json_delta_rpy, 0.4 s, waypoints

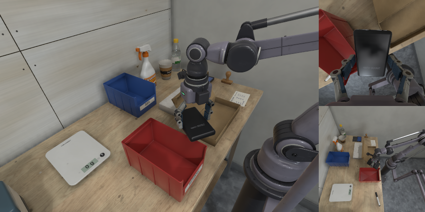R 259 52 161, 0 -2 -100, -52 -85 1, 88. Camera 61 436 552, 53 -59 -61, -77 -63 -6

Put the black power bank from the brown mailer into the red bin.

{"arm": {"position": {"x": 37.3, "y": 101.6, "z": -4.6}, "rotation": {"roll": 0.5, "pitch": 0.1, "yaw": 27.9}, "grip": 0.74}}
